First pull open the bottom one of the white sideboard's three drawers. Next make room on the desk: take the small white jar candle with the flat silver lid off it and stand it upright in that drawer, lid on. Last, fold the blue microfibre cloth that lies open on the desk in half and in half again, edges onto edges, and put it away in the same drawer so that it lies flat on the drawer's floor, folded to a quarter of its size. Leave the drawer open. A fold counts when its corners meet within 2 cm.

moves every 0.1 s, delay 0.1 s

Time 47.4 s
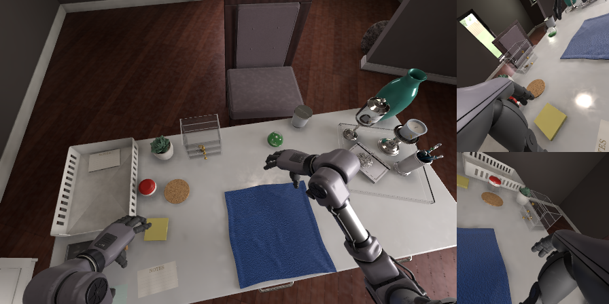C562 R549664317500600500426501567096t515488623i526605624m505606625r484606622l460602603e601646235 L432665262500600500465500406096t515512623i526395624m505394625r484394622l460398603e448654175 E480562

R528498544500514500500
R529498544500515500500
R530498544501515500500
R529498543501514500500
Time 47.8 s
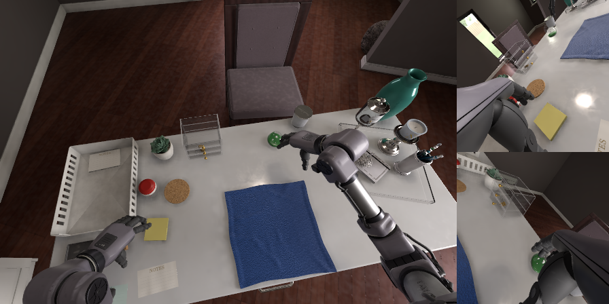C562 R561663336500600499441501581096t515488623i526605624m505606625r484606622l460602603e609639247 L432665262500600500465500406096t515512623i526395624m505394625r484394622l460398603e448654175 E480562

R528499543501514500500
R528498543501514499500
R528498543501514499500
R528499544501515499500
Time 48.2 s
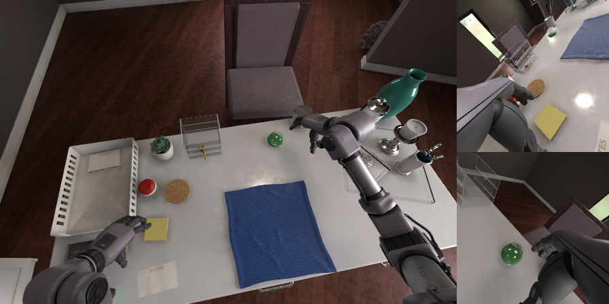C562 R573662353499600499458500591096t515488623i526605624m505606625r484606622l460602603e608636257 L432665262500600500465500406096t515512623i526395624m505394625r484394622l460398603e448654175 E480562

R526499541500514499500
R524499538500512499500
R519499530501509499500
R512500519501506499500
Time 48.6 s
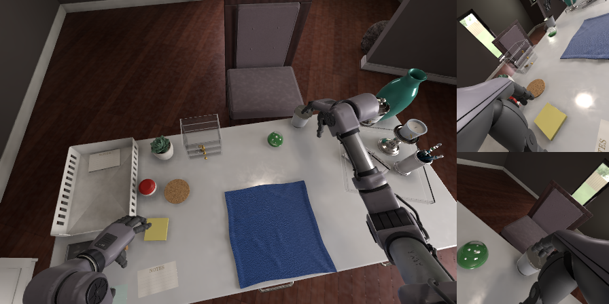C562 R584662371499600499477501597096t515488623i526605624m505606625r484606622l460602603e601633269 L432665262500600500465500406096t515512623i526395624m505394625r484394622l460398603e449654175 E480562

R506501509
hold
hold
R499500499500501500500
